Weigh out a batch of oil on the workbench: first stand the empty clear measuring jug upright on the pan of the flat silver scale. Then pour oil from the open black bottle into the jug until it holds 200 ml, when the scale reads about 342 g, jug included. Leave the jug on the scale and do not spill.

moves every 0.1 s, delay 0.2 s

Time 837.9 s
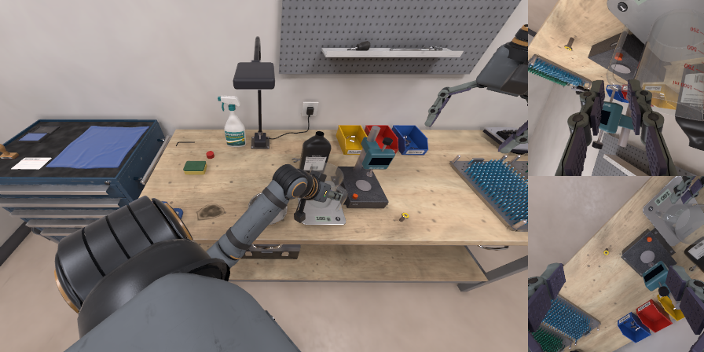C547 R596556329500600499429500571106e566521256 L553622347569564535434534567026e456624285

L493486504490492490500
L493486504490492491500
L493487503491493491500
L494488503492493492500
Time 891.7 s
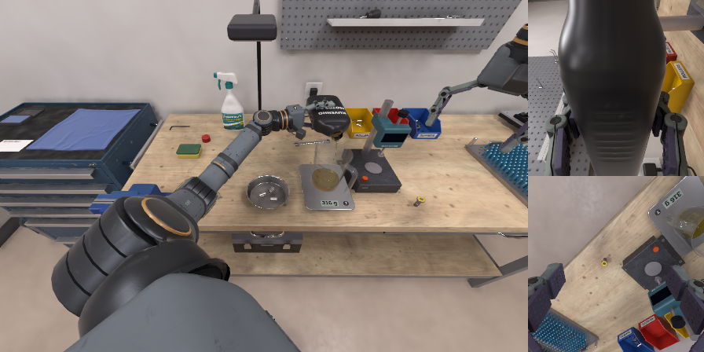C546 R596555332500600499429500571106e566520258 L554588410597499525500600502056e456600327

hold
hold
hold
hold
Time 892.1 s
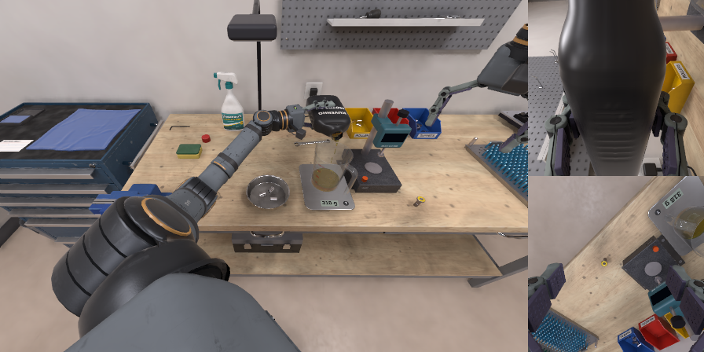C546 R596555332500600499429500571106e566520258 L554588410597499525500600502056e456600327

hold
hold
hold
hold
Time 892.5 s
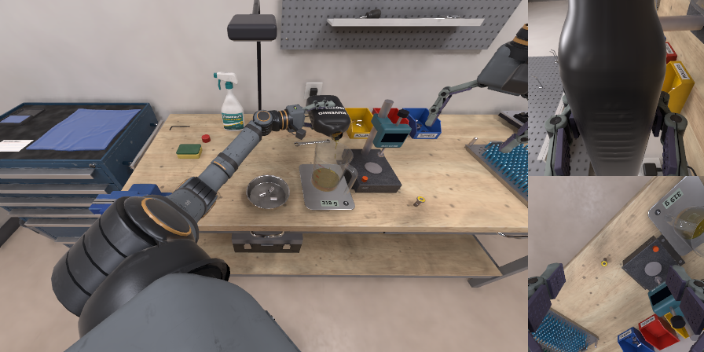C546 R596555332500600499429500571106e566520258 L554588410597499525500600502056e456600327

hold
hold
hold
hold
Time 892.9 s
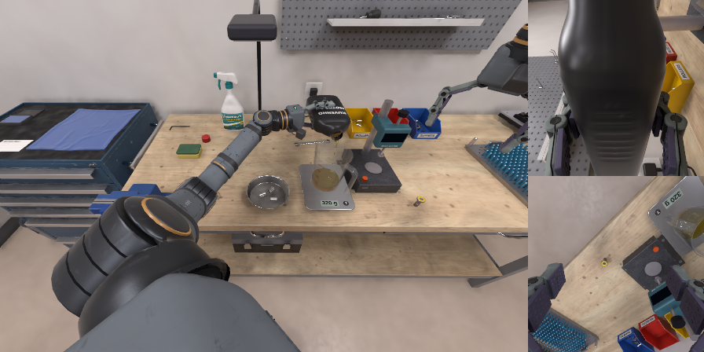C546 R596555332500600499429500571106e566520258 L554588410597499525500600502056e456600327

L499497498501500500500
hold
hold
hold
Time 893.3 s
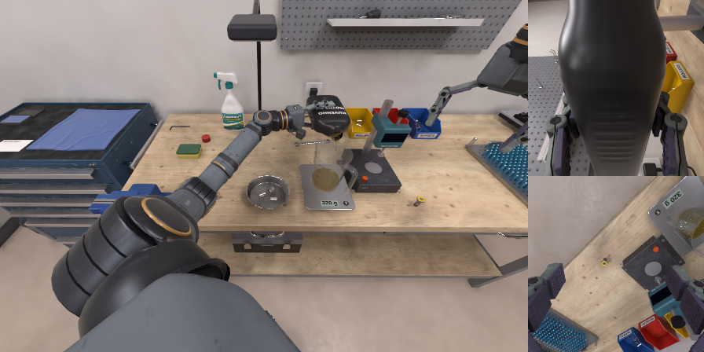C546 R596555332500600499429500571106e566520258 L554588410597499525500600502056e456600327

hold
hold
L500498498
hold
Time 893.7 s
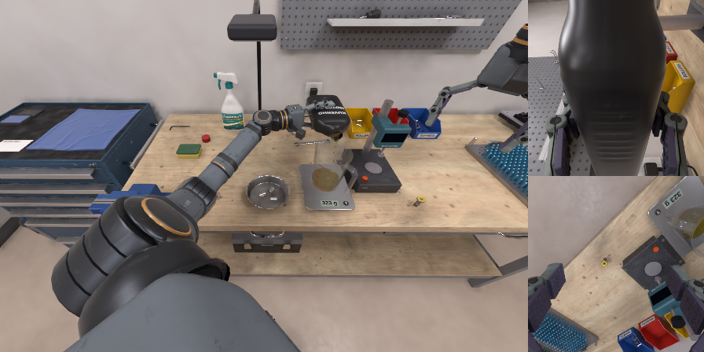C546 R596555332500600499429500571106e566520258 L554588410597499525500600503056e456600327

hold
hold
L500497498
hold
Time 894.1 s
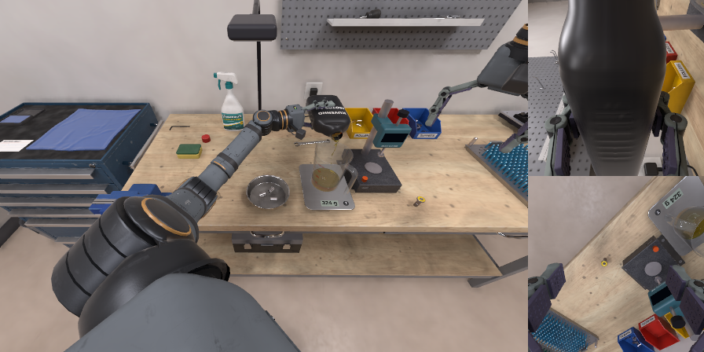C546 R596555332500600499429500571106e566520258 L554588410597499525500600503056e456600327

hold
hold
hold
hold
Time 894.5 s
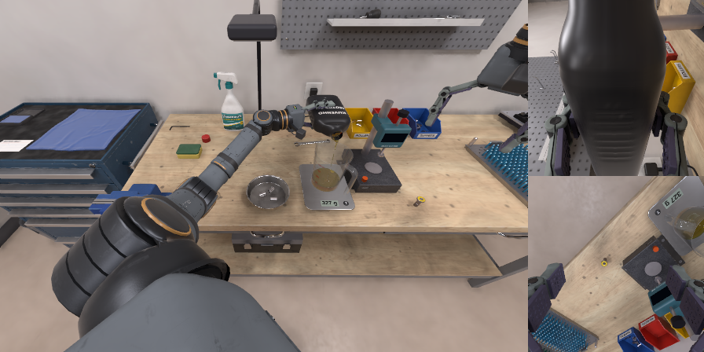C546 R596555332500600499429500571106e566520258 L554588410597499525500600503056e456600327

hold
hold
hold
hold
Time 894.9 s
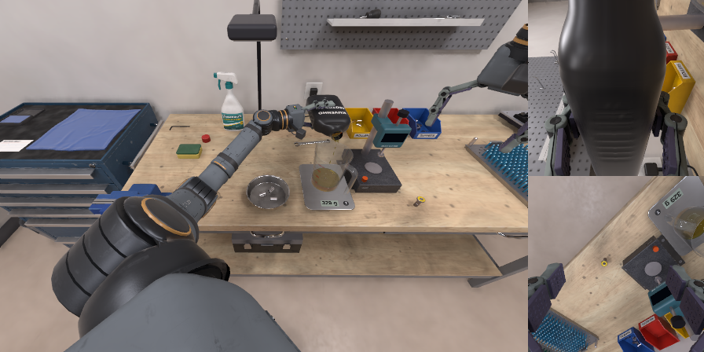C546 R596555332500600499429500571106e566520258 L554588410597499525500600503056e456600327

hold
hold
hold
hold
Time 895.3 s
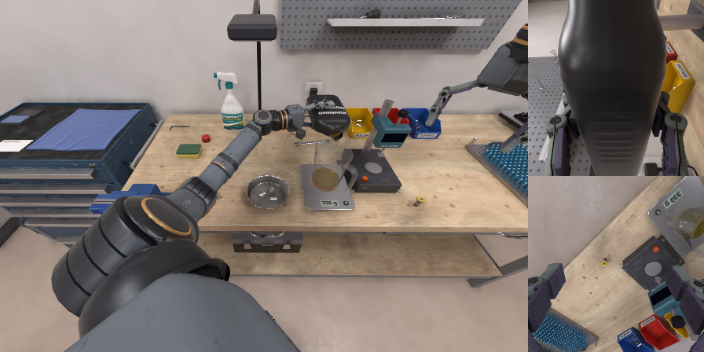C546 R596555332500600499429500571106e566520258 L554588410597499525500600503056e456600327

hold
hold
hold
hold
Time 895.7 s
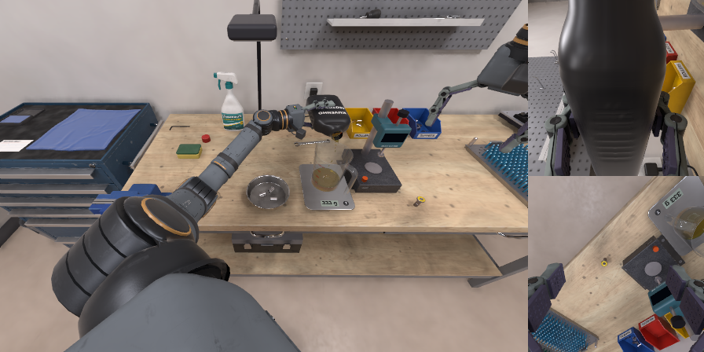C546 R596555332500600499429500571106e566520258 L554588410597499525500600503056e456600327

hold
hold
hold
hold
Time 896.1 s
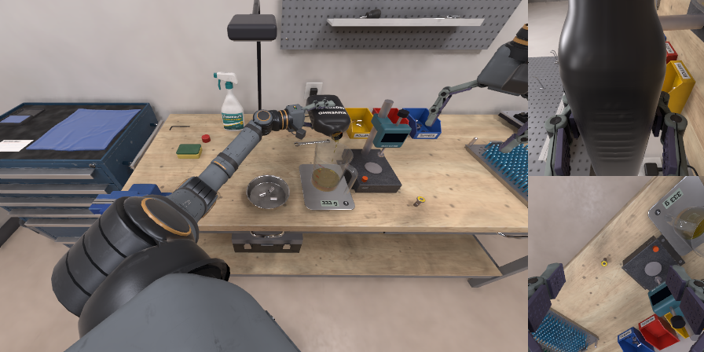C546 R596555332500600499429500571106e566520258 L554588410597499525500600503056e456600327

hold
hold
hold
hold
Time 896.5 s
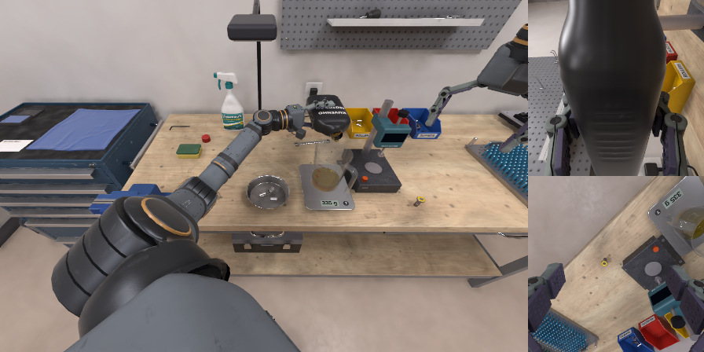C546 R596555332500600499429500571106e566520258 L554588410597499525500600503056e456600327

hold
hold
hold
hold
